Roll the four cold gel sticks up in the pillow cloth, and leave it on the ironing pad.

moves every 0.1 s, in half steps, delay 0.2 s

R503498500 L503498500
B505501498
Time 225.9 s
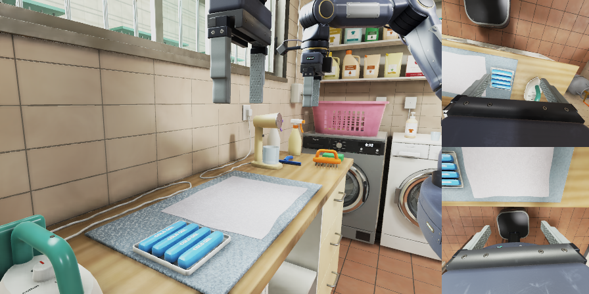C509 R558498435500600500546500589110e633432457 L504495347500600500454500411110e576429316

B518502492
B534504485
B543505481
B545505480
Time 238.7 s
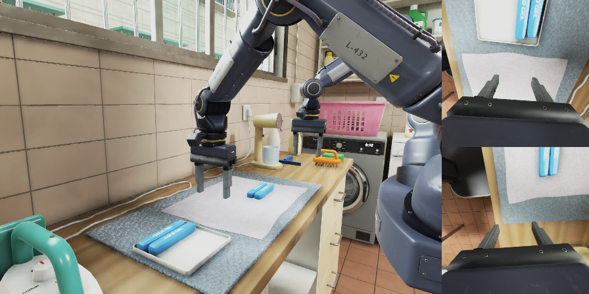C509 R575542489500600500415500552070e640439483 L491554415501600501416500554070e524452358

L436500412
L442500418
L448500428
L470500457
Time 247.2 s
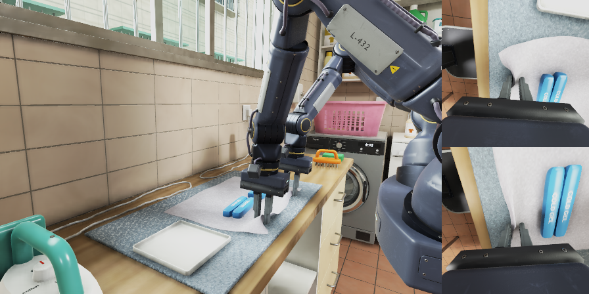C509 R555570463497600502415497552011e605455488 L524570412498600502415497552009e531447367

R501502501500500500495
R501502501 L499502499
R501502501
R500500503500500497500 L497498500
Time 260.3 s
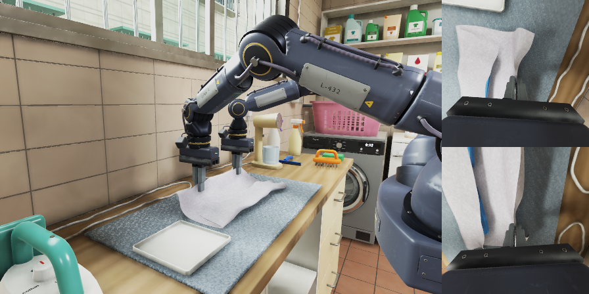C509 R512560487500600499415501552003e586475486 L482560441500600500415500552003e520471379

R504496496 L504496496
R522484485 L522484488
R542470474501500501500 L540468476
R556466469 L553464469
R562472466 L559472466
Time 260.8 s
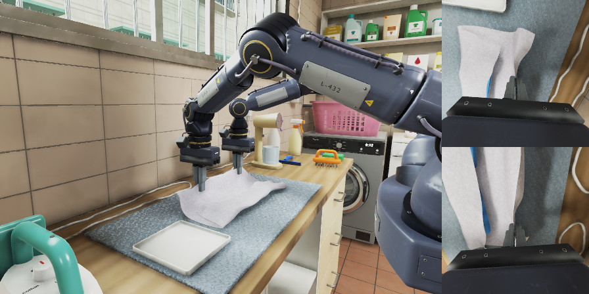C509 R514559485500600499415501552003e588473486 L483559440500600500415500552003e521468378

R560486465 L559488466
R556500466e531476507 L555504468
R555516468e524486508 L553516469
R552524470e518490505 L550524472
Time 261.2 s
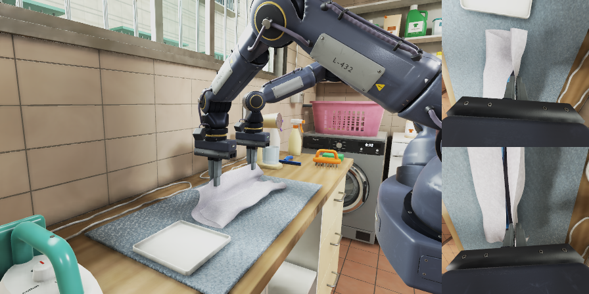C509 R526553478499600500415500552003e597462487 L495553433499600500415499552003e524457370

R550526472e514492503 L549526470
R546524473 L545524474
R542524474 L540524476
R537524478 L535524478
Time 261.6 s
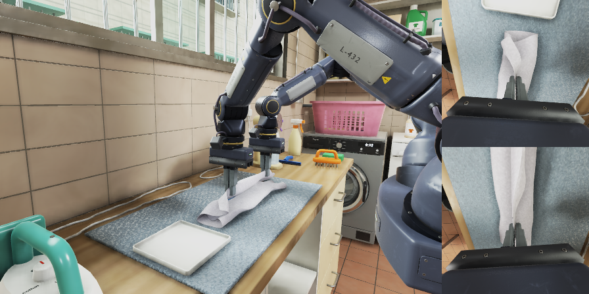C509 R536558472500600500415500552003e602459488 L505558426500600500415500552003e527452367

R532524481 L532524481
R530526482 L529524484
R524528485 L523526487
R519526488500500500520 L519526488500500500519
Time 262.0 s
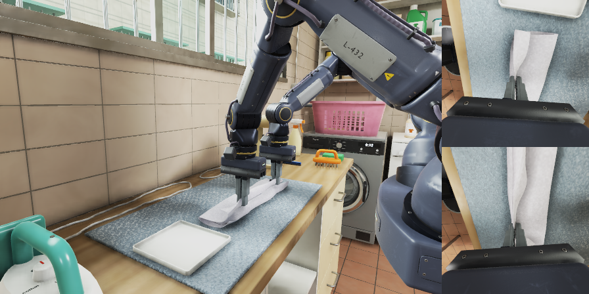C509 R544563467500600500415500552003e603457488 L513564422500600500415500552003e528451367

R514522492 L514524489
R509522495
L499518499
hold
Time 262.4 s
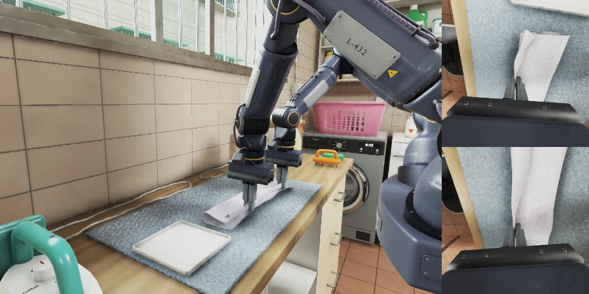C509 R548566465498600501415498552003e603457488 L517566420499600501415499552008e528450368

hold
R500504503 L499510499
R513504496 L510510490
R524504488 L523510484
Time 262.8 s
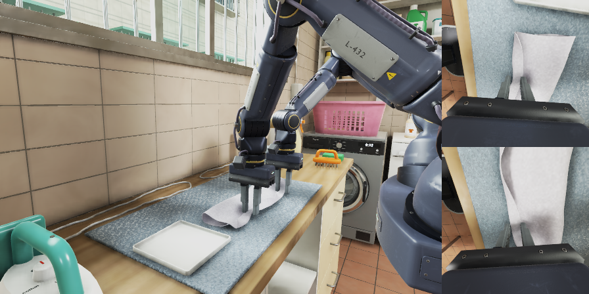C509 R549568464499600500414500552022e602458488 L517568419500600501415499552021e528451368

R533498483 L533502480
R535486478 L535488478
R536478480 L535480478
R530472482 L530472482
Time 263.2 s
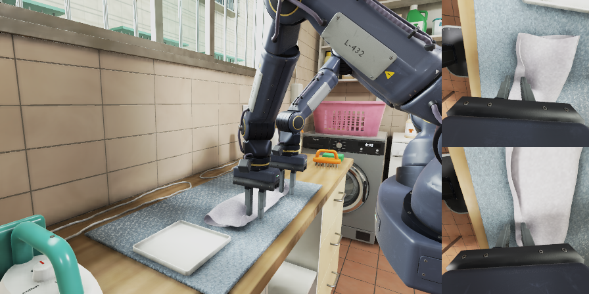C509 R552569462500600500415500552023e604456488 L521569417500600500415500552022e530449368

R520458486 L523458489
R506448492500500500523e530478497 L510448496500500500524
R473454503 L482454522
R437472515499500499540 L455472548499500499540
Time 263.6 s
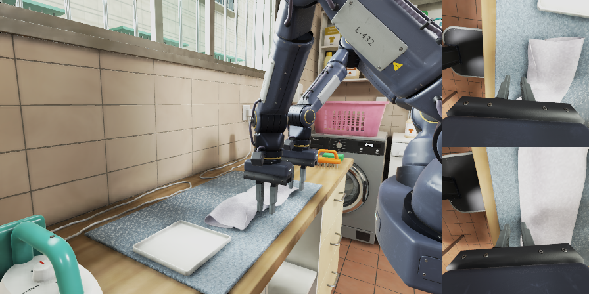C509 R558563458500600500415500552023e609450485 L527563413500600500415500552022e534443364

R412486523499500499540 L436488563499500499540
R404494524501500499540 L432492567501500499540
R415496520501500501535 L439494563501500501540
R432496515501500501500 L450496549500500500528
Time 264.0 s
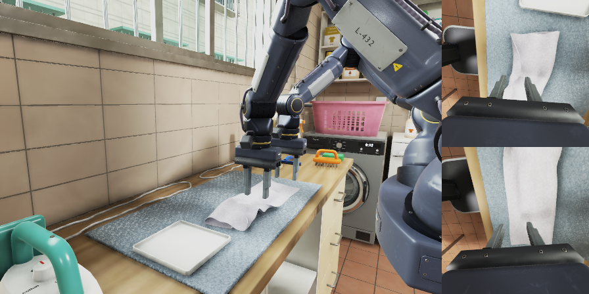C509 R547556461500600499415501552055e607452486 L519556422500600499415500552047e532445365

R463496510 L474498528
L491498508
hold
R501498499
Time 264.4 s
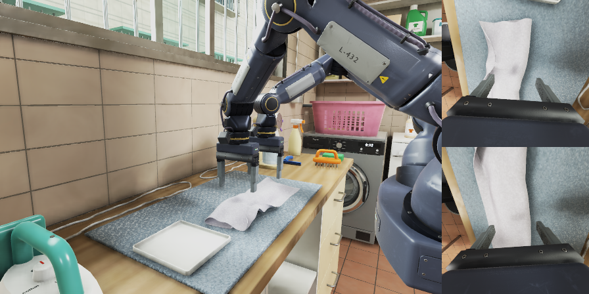C509 R533555465500600500415501552090e598458485 L509555433501600499415501552090e528452371

R500502500 L501504499
R499522499500500500497 L506522497
R499542499500500500497 L509542495
R500546500 L509546495
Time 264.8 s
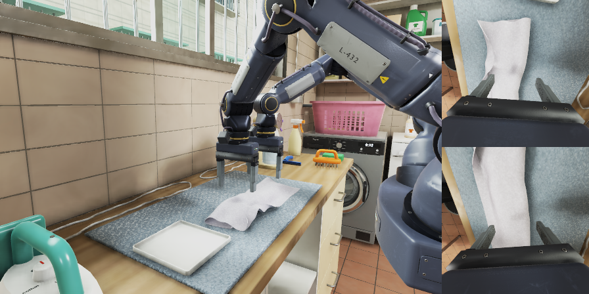C509 R533555465500600500415500552090e598458485 L509555433501600500415501552090e528452372

R501540501 L506540497
R501534499e488526508 L504534499
R501530499500500500465 L501530499501498501462
R501518499 L500518497
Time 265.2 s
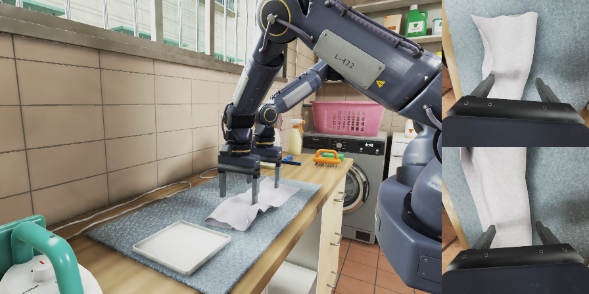C509 R532564466500600500415500552087e594463486 L510565432501600500415501552090e527456374

R500508500 L499510499
hold
hold
hold
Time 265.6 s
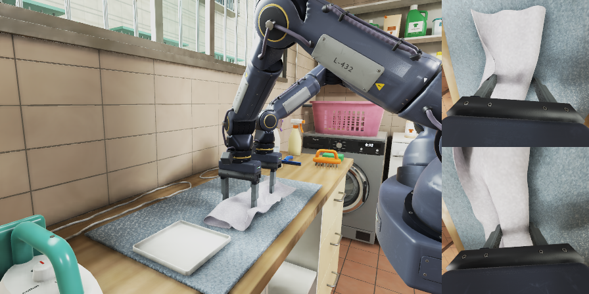C509 R532568465501600499415501552057e593466487 L511568432501600500414501552072e526458375

L496508498
hold
hold
L496508498501500504493
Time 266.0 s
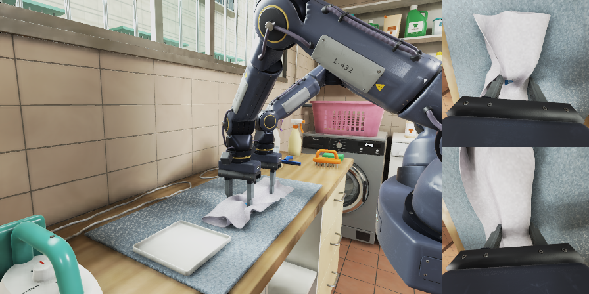C509 R532569465501600499415501552054e593466487 L511568432502600500415502552053e526458375

L494508497
hold
hold
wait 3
L494510497500500503493
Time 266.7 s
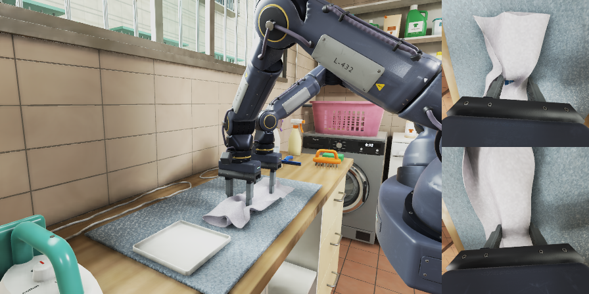C509 R532569465501600499415501552054e593466487 L511568432501600500415501552049e526458375

hold
hold
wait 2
L497504497501498501516
L499500499501498501518
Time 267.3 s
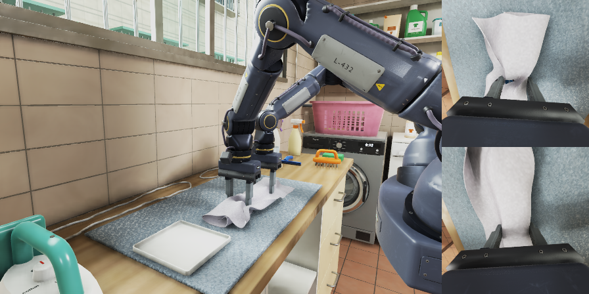C509 R532569465500600499415501552054e593466487 L511568432501600500415501552048e526458375

L500498500
L500494500500500503500
L501480499
L501466499
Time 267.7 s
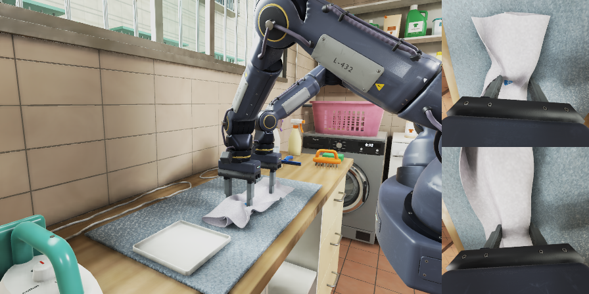C509 R532569465501600499415501552054e593466487 L510568432501600500414501552062e526458375

L500460500
L501464499
L503478500
hold
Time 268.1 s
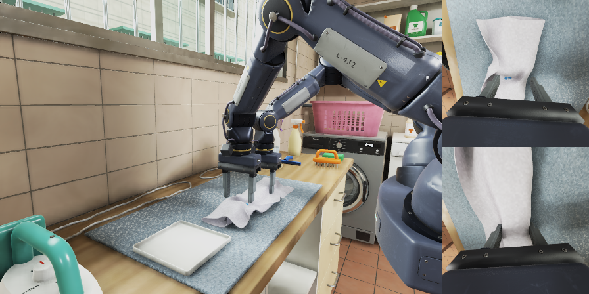C509 R532569465501600499415501552054e593466487 L510562432500600500414500552066e528454373

L500498500
hold
hold
L526500487500500500488
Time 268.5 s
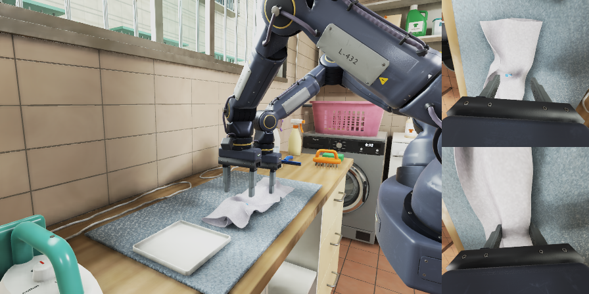C509 R532569465501600499415501552054e593466487 L510559432500600500414500552066e528453372

L550502475500500500475
L562504469
L557506471500500500472
L543516479
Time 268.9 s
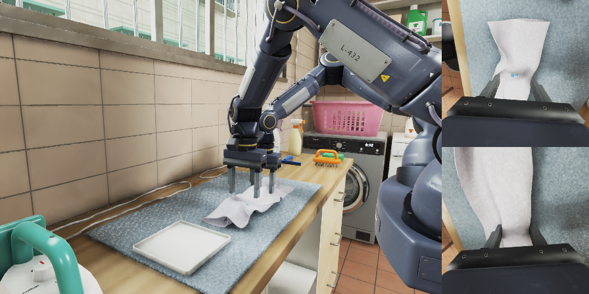C509 R532569465501600499415501552054e593466487 L515559430500600500414500552066e530450371

L524526488
L511532495
L504530499500500500481
L500520500
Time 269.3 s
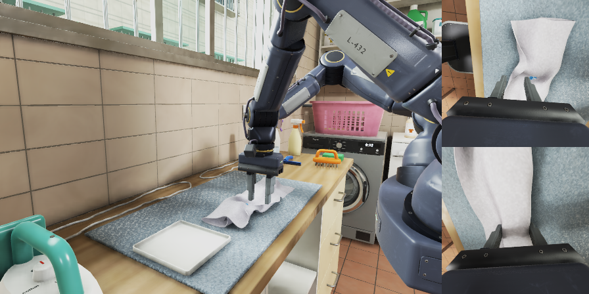C509 R532569465501600499415501552054e593466487 L524563425500600500414500552038e533448371

L499506501500500500476
L497500500
hold
L497500500
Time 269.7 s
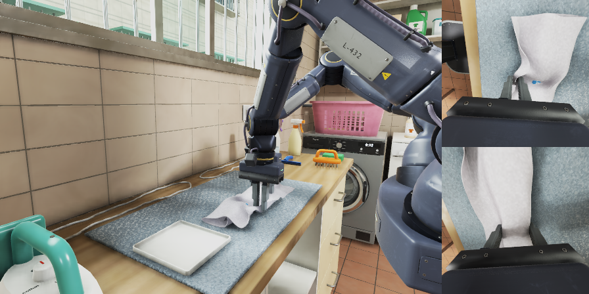C509 R532569465501600499415501552054e593466487 L524567425500600500414500552005e531450373

L499498501
L499498501
L499496501
L500484500
